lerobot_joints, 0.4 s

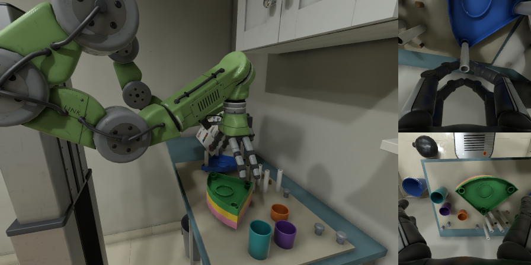R joints -16 -51 96 73 105 165 30, 370 -117 227, 0 0 -100, 0 100 0, 126, tips 18 -101 127, 18 102 129, -18 102 129, -18 -102 129. L joints 4 12 25 79 137 121 54, 612 244 145, 30 5 -95, -17 99 0, 11, tips 19 13 146, 18 -14 146, -18 -6 143, -18 5 143. Torso joints 838. Base. Camera 147 -586 478, 25 92 -29, 96 -26 0
{"right_j1.pos": -15.5, "right_j2.pos": -51.2, "right_j3.pos": 96.3, "right_j4.pos": 73.2, "right_j5.pos": 104.7, "right_j6.pos": 165.0, "right_j7.pos": 30.2, "right_grip.pos": 100, "right_thumb_x.pos": 18.4, "right_thumb_y.pos": -100.6, "right_thumb_z.pos": 127.2, "right_index_x.pos": 18.4, "right_index_y.pos": 102.3, "right_index_z.pos": 129.0, "right_middle_x.pos": -18.4, "right_middle_y.pos": 102.3, "right_middle_z.pos": 129.0, "right_ring_x.pos": -18.4, "right_ring_y.pos": -102.3, "right_ring_z.pos": 129.0, "left_j1.pos": 4.1, "left_j2.pos": 12.1, "left_j3.pos": 24.7, "left_j4.pos": 78.6, "left_j5.pos": 136.8, "left_j6.pos": 120.7, "left_j7.pos": 53.8, "left_grip.pos": 9, "left_thumb_x.pos": 18.8, "left_thumb_y.pos": 13.1, "left_thumb_z.pos": 145.8, "left_index_x.pos": 18.4, "left_index_y.pos": -14.1, "left_index_z.pos": 146.3, "left_middle_x.pos": -18.4, "left_middle_y.pos": -5.9, "left_middle_z.pos": 143.0, "left_ring_x.pos": -18.4, "left_ring_y.pos": 5.2, "left_ring_z.pos": 143.0, "t1.pos": 838.4, "forward.pos": 0.0, "left.pos": 0.0, "turn_left.pos": 0.0}

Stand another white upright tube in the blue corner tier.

{"right_j1.pos": -15.5, "right_j2.pos": -51.2, "right_j3.pos": 96.3, "right_j4.pos": 73.2, "right_j5.pos": 104.7, "right_j6.pos": 165.0, "right_j7.pos": 30.2, "right_grip.pos": 100, "right_thumb_x.pos": 18.4, "right_thumb_y.pos": -101.3, "right_thumb_z.pos": 127.4, "right_index_x.pos": 18.4, "right_index_y.pos": 101.8, "right_index_z.pos": 129.1, "right_middle_x.pos": -18.4, "right_middle_y.pos": 101.8, "right_middle_z.pos": 129.1, "right_ring_x.pos": -18.4, "right_ring_y.pos": -101.8, "right_ring_z.pos": 129.1, "left_j1.pos": 4.4, "left_j2.pos": 12.2, "left_j3.pos": 24.4, "left_j4.pos": 78.5, "left_j5.pos": 137.6, "left_j6.pos": 120.3, "left_j7.pos": 54.0, "left_grip.pos": 0, "left_thumb_x.pos": 18.7, "left_thumb_y.pos": 0.0, "left_thumb_z.pos": 139.8, "left_index_x.pos": 19.4, "left_index_y.pos": 5.3, "left_index_z.pos": 137.9, "left_middle_x.pos": -18.4, "left_middle_y.pos": 4.4, "left_middle_z.pos": 137.8, "left_ring_x.pos": -18.4, "left_ring_y.pos": -5.0, "left_ring_z.pos": 137.8, "t1.pos": 838.5, "forward.pos": 0.1, "left.pos": -0.1, "turn_left.pos": 0.0}
